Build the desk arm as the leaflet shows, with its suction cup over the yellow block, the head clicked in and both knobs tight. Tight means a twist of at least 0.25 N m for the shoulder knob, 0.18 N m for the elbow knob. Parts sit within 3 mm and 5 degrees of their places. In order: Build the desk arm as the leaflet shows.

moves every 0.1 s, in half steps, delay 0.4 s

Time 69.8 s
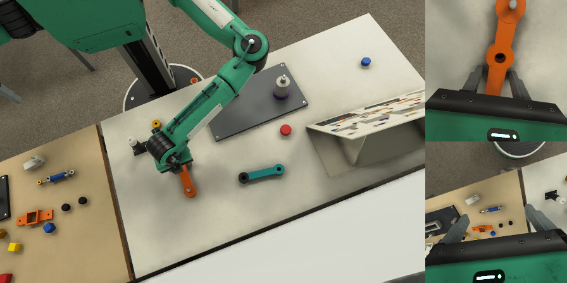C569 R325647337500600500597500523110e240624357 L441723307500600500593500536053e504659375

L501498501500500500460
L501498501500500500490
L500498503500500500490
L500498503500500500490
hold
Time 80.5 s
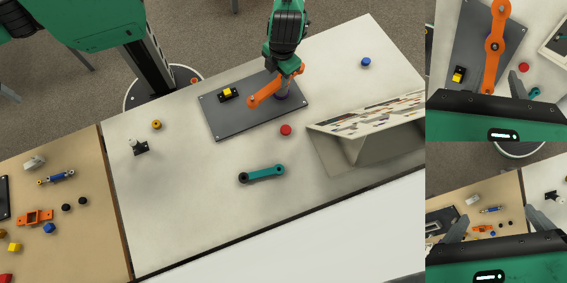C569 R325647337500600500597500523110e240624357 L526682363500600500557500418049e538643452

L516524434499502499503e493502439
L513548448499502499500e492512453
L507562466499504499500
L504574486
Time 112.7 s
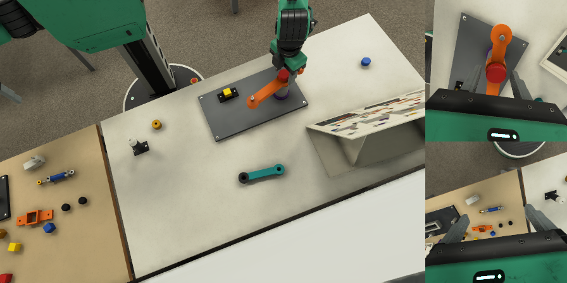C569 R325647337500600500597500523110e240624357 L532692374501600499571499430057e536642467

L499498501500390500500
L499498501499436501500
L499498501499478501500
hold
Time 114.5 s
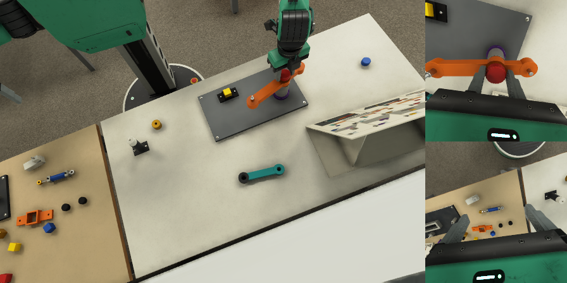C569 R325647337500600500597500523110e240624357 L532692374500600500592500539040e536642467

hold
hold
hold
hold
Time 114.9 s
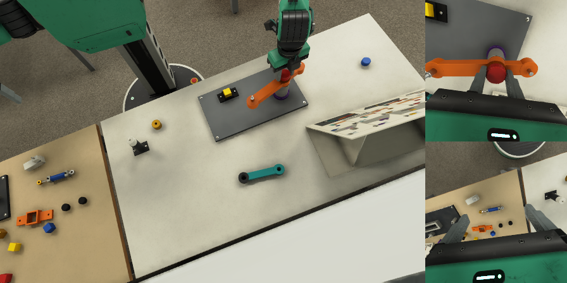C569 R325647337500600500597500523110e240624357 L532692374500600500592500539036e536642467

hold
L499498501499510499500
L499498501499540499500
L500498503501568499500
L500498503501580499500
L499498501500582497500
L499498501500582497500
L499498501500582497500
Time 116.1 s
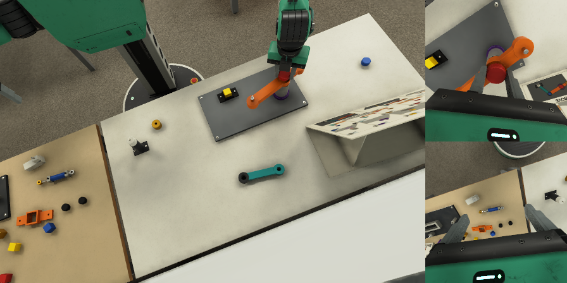C569 R325647337500600500597500523110e240624357 L532693374501600500590499456037e536642467

L499498501499582499500
L499498501499582499500
L499498501499584499500
L499498501499582499500
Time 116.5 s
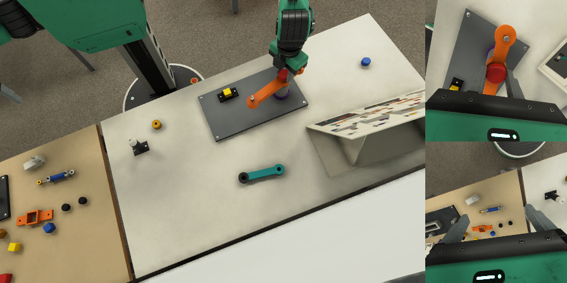C569 R325647337500600500597500523110e240624357 L532693374501600499550499413037e536642467

L499498501499582499500
L499498501499582499500
L499498501499582499500
L499498501499582499500
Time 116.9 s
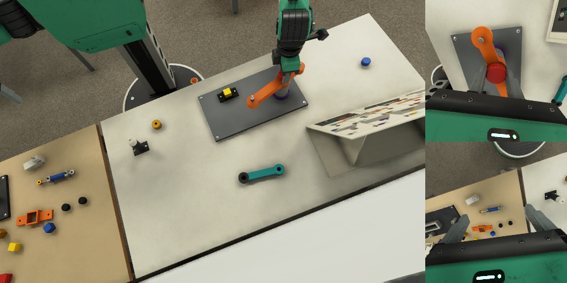C569 R325647337500600500597500523110e240624357 L532693374500600499492499400037e536641467

L499498501499582499500
L499498501500582500500
L499498501500574500500
L499498501500542500500
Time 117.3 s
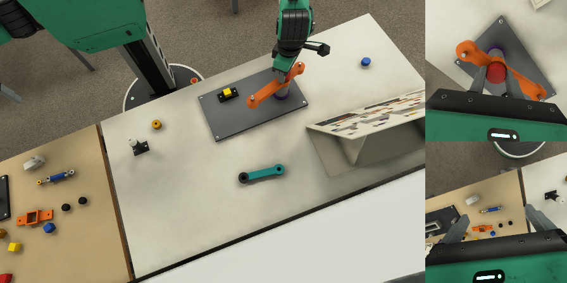C569 R325647337500600500597500523110e240624357 L532693374500600499437499422037e536641467

hold
hold
L499498501500500500520
hold
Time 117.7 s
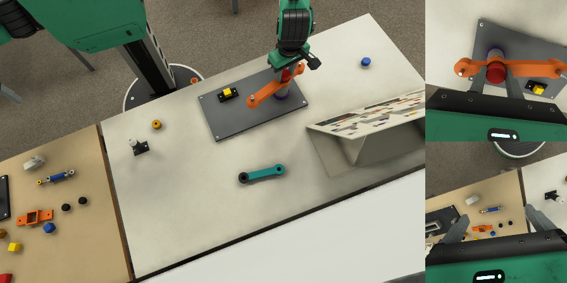C569 R325647337500600500597500523110e240624357 L532693374500600499408499460036e536641467

hold
hold
hold
L499498501500486500500
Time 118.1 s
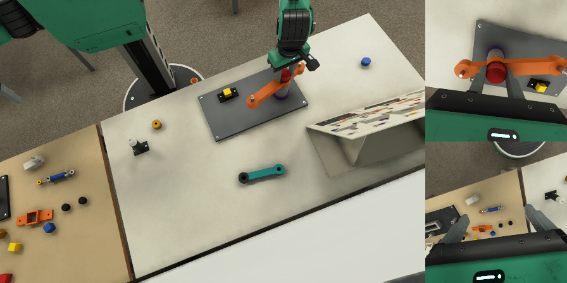C569 R325647337500600500597500523110e240624357 L532693373500600499408499461057e536642467

L499498501500440500500
L497498503500398500500
L498498504500380500500
L500498503499376501500
L499498501499376501500
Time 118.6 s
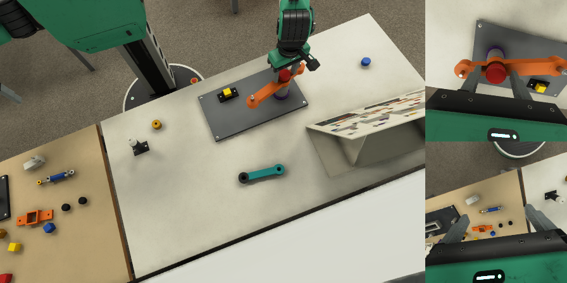C569 R325647337500600500597500523110e240624357 L532693373500600499412499453056e536642467

L499498501500378500500
L499498501500376500500
L499498501500376500500
L499498501500378500500
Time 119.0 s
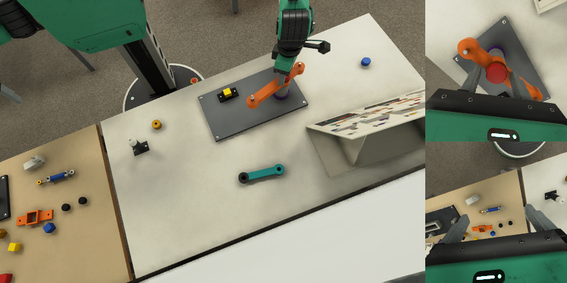C569 R325647337500600500597500523110e240624357 L532693374500600498479498402056e536641468

L499498501500376500500
L499498501500376500500
L498498504499376501500
L498498504499376501500
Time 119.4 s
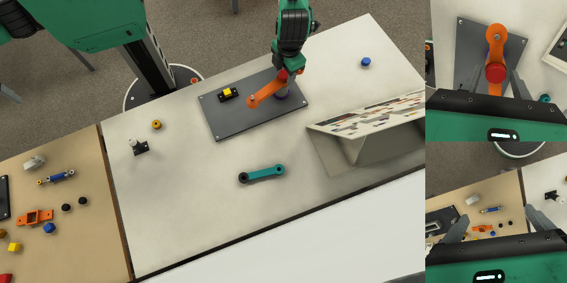C569 R325647337500600500597500523110e240624357 L532693374501600499563498422056e536642467

L497496503500392500500
L497498500500434500500
L499498501
hold
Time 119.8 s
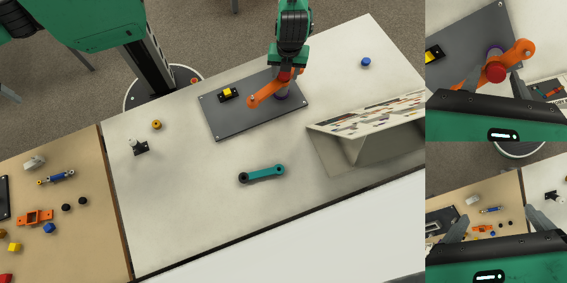C569 R325647337500600500597500523110e240624357 L532693374501600500600499501056e536642467

hold
hold
L499498501500500500496
hold
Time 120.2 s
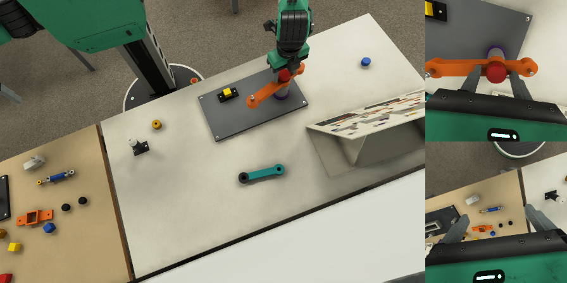C569 R325647337500600500597500523110e240624357 L532693374501600500592499540056e536642467

L499498501500500500496
hold
L499498501500500500496
hold
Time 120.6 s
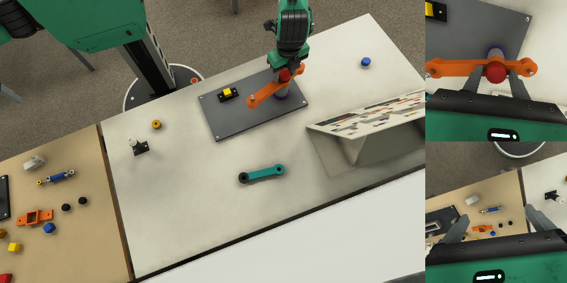C569 R325647337500600500597500523110e240624357 L532693374501600500592499540052e536642467

L499498501500500500496
hold
L499498501500500500496
hold
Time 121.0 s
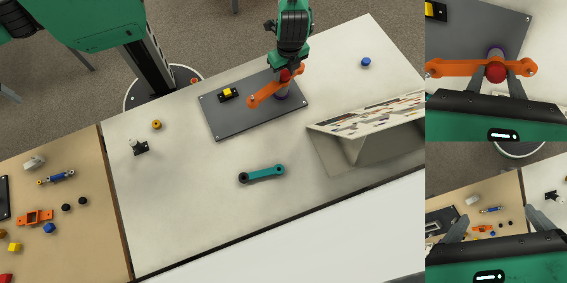C569 R325647337500600500597500523110e240624357 L532693374501600500592499540044e536642466

L499498501499500499496
hold
hold
L499498501500500500500
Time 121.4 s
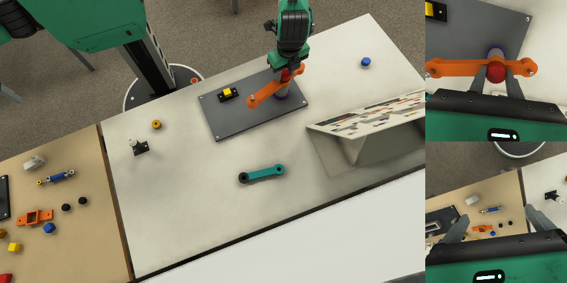C569 R325647337500600500597500523110e240624357 L532693374501600501592499540037e536642466

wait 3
L499498501500510500500
L499498501500540500500
L499498501500568500500
L499498501500580500500
L499498501500582500500
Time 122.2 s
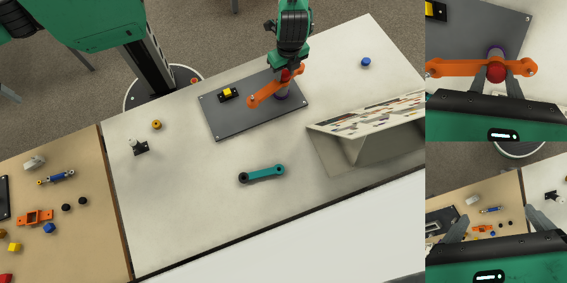C569 R325647337500600500597500523110e240624357 L532693374501600500592499539037e536642467

L500498503501582499500
L500498503501582499500
L499498501501582499500
L499498501499582499500
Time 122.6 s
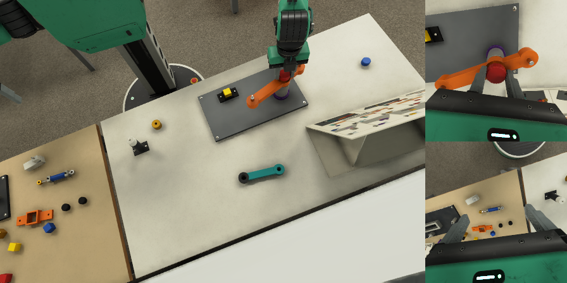C569 R325647337500600500597500523110e240624357 L532693374501600499600499492037e536642467

L499498501499582499500
L499498501499582499500
L499498501500582497500
L499498501500582497500
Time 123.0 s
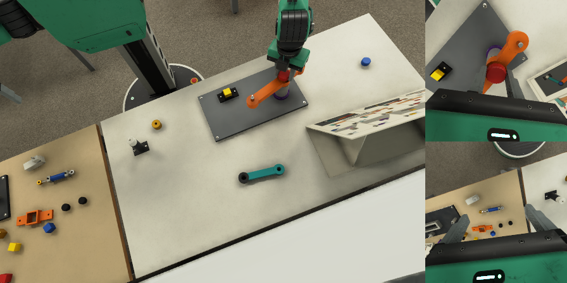C569 R325647337500600500597500523110e240624357 L532693374501600500578499438037e536641467

L499498501499582499500
L499498501500582500500
L499498501500582500500
L499498501500584500500
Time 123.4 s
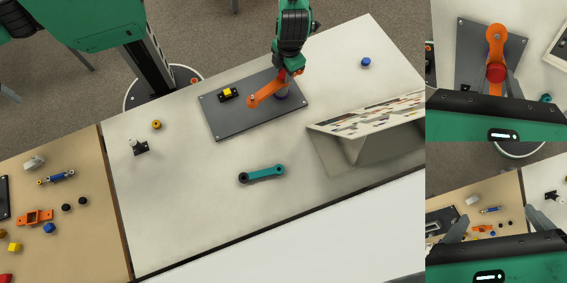C569 R325647337500600500597500523110e240624357 L532693374501600499529499404037e536641467

L499498501500584500500
L500498503499582499500
L500498503499582499500
L499498501500582500500
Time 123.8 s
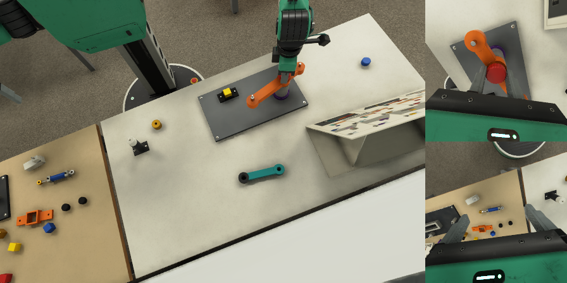C569 R325647337500600500597500523110e240624357 L532693374500600499471499404037e536641467

L499498501500572500500
L499498501500544500500
hold
hold
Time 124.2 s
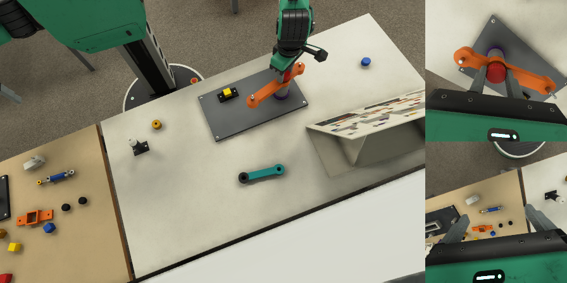C569 R325647337500600500597500523110e240624357 L532693374500600498422499438037e536641468

L499498501500500500520
hold
hold
hold
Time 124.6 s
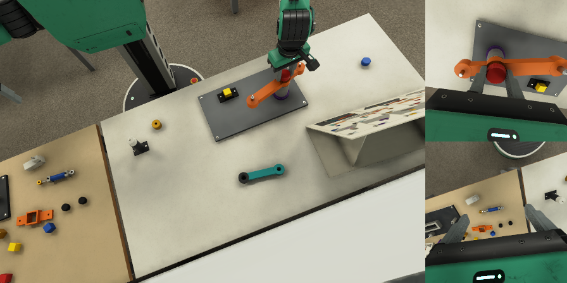C569 R325647337500600500597500523110e240624357 L532693374499600499408499461037e536641467

hold
L499498501500486500500
L499498501500440500500
L497498503500398500500
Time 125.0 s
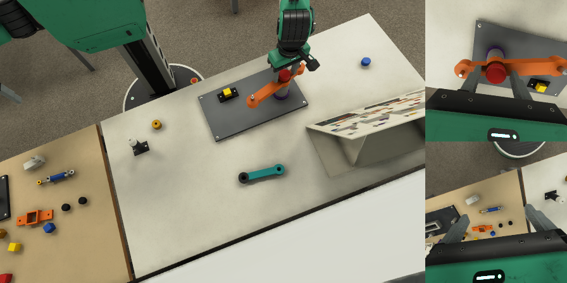C569 R325647337500600500597500523110e240624357 L532693374499600499408499461057e536641467

L498498504500380500500
L500498503499376501500
L499498501499376501500
L497498500500376500500
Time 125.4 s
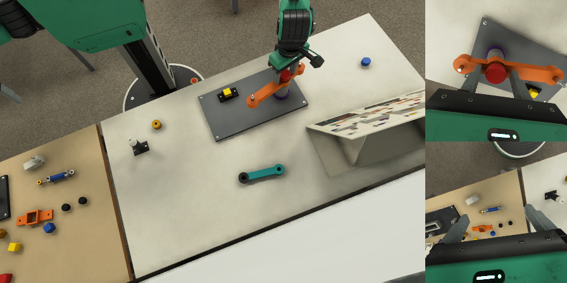C569 R325647337500600500597500523110e240624357 L532693373500600499430499429057e536641467

L497498500500378500500
L499498501500376500500
L500496503500376500500
L500498503500376500500
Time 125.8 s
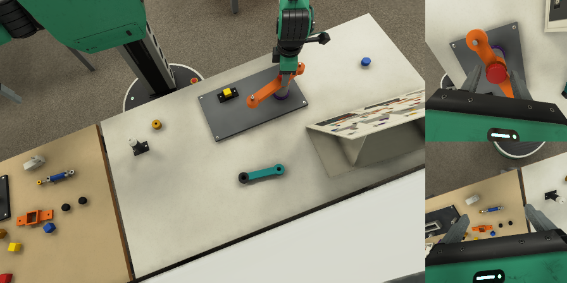C569 R325647337500600500597500523110e240624357 L532693374501600498511498401057e536641468

L500498503499374501500
L500498503499376501500
L499498501500376500500
L497498503500392500500
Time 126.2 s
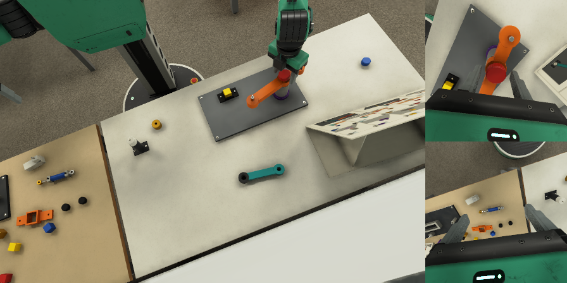C569 R325647337500600500597500523110e240624357 L532693374502600499585498448057e536641467

L497498503500436500500
L499498501500478500500
L499498501
hold
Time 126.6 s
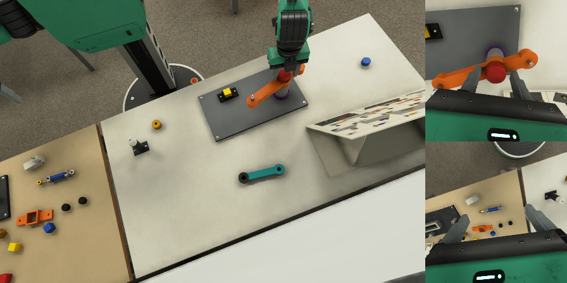C569 R325647337500600500597500523110e240624357 L532693374502600500595498530057e536642467

hold
L499498501500500500496
hold
L499498501500500500496
hold
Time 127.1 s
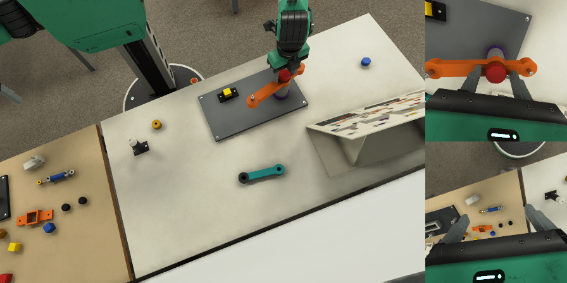C569 R325647337500600500597500523110e240624357 L532693374502600500592498540057e536642466

L499498501500500500496
hold
L499498501500500500496
hold
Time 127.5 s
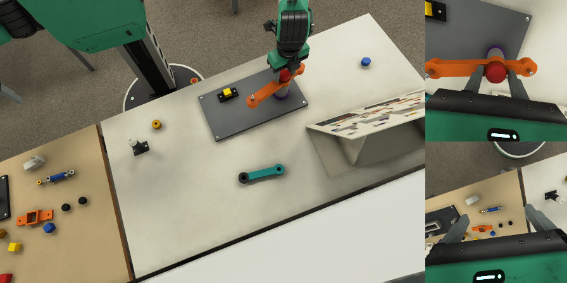C569 R325647337500600500597500523110e240624357 L532693374502600501592498540049e536642466

L497498503499500499496
hold
L498498504500500500496
hold
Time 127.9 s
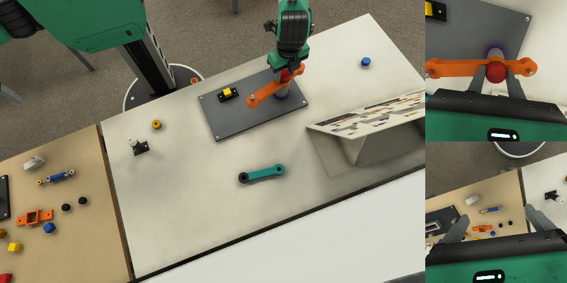C569 R325647337500600500597500523110e240624357 L532693374501600501592498540041e536643466

hold
L499498501
hold
hold
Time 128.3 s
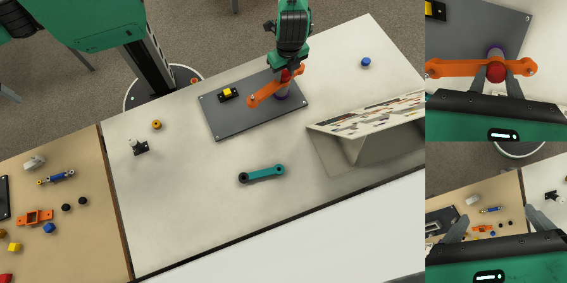C569 R325647337500600500597500523110e240624357 L532693374502600500592498540037e536642467

hold
L500498503500510500500
L500498503500540500500
L499498501500568500500
L499498501500582500500
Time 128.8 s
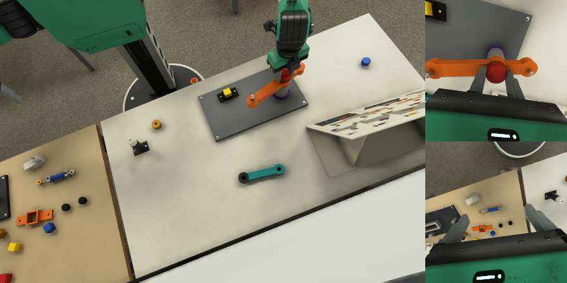C569 R325647337500600500597500523110e240624357 L532693374502600500592498540037e536642466

L499498501500582500500
L499498501500582500500
L499498501500582500500
L499498501501582499500
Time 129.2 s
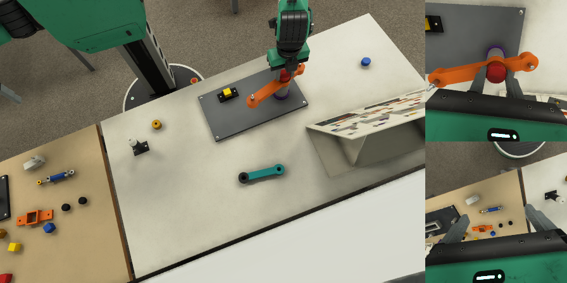C569 R325647337500600500597500523110e240624357 L532693374502600500600498507037e536642467

L500498503501582499500
L500498503499582499500
L499498501499582499500
L499498501499584499500
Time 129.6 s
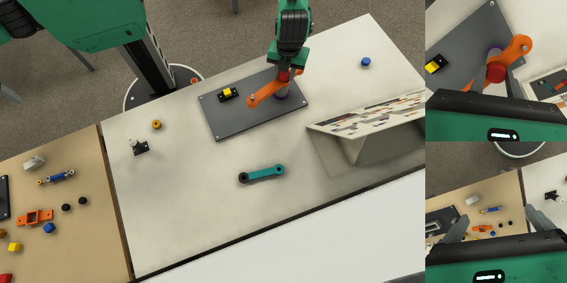C569 R325647337500600500597500523110e240624357 L532693373501600499586498450037e536641467

L499498501499582499500
L499498501499582499500
L500498503499582499500
L500498503499582499500
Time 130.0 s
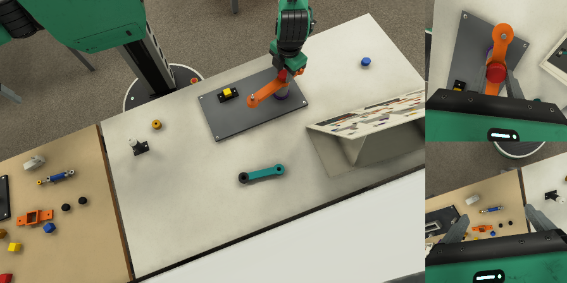C569 R325647337500600500597500523110e240624357 L532693374501600499550498413037e536641467

L499498501499582499500
L499498501499584499500
L499498501499582499500
L499498501499582499500
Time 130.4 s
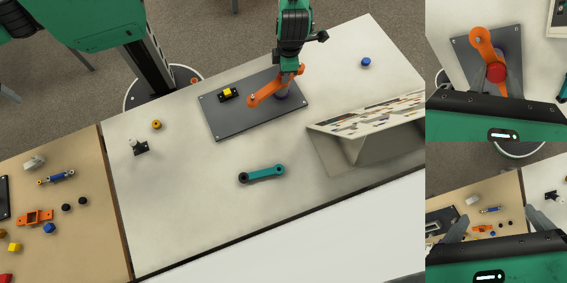C569 R325647337500600500597500523110e240624357 L532693374500600498485498401037e536640468

L499498501499582499500
L499498501500574500500
L499498501500544500500
hold
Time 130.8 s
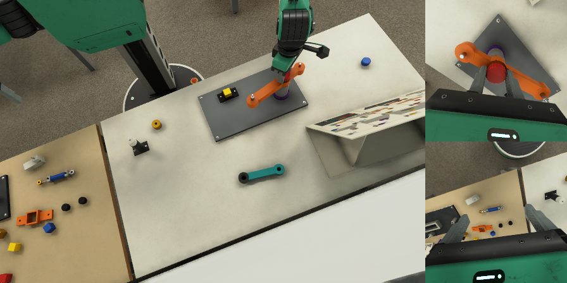C569 R325647337500600500597500523110e240624357 L532693374499600498432499427037e536640468

L499498501500504500500
hold
hold
L499498501500500500520
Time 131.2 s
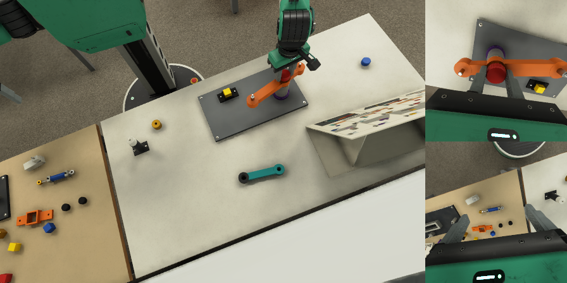C569 R325647337500600500597500523110e240624357 L532693374499600499409499459037e536641467

hold
hold
hold
hold
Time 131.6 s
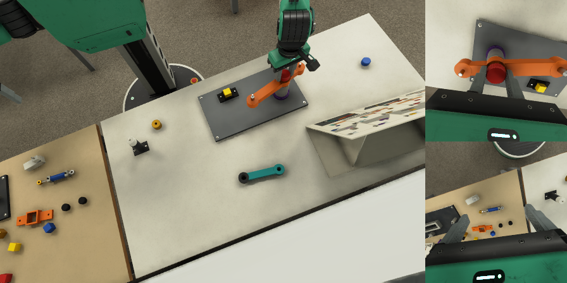C569 R325647337500600500597500523110e240624357 L532693374499600499408499460037e536641467

hold
L499498501500486500500
L499498501500444500500
L499498501500406500500
L498498504500388500500
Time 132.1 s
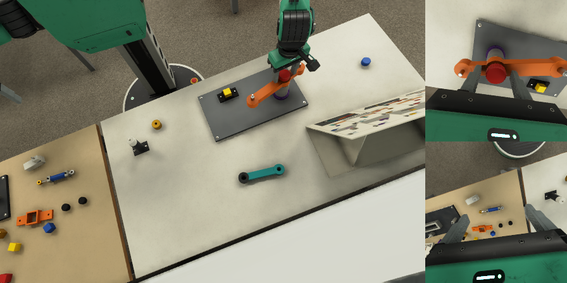C569 R325647337500600500597500523110e240624357 L532693374499600499408499460057e536641467

L498498504500386500500
L499498501500398500500
L497498500499440499500
L499498501499480499500
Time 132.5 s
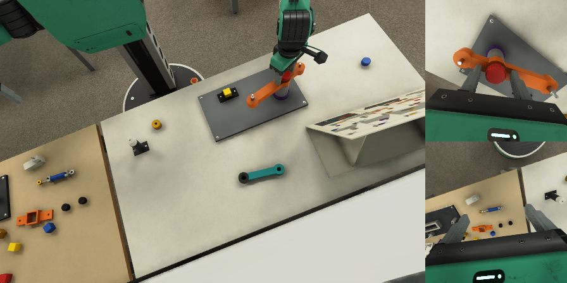C569 R325647337500600500597500523110e240624357 L532693373499600499436499423057e536641467

hold
hold
hold
L499498501500500500496
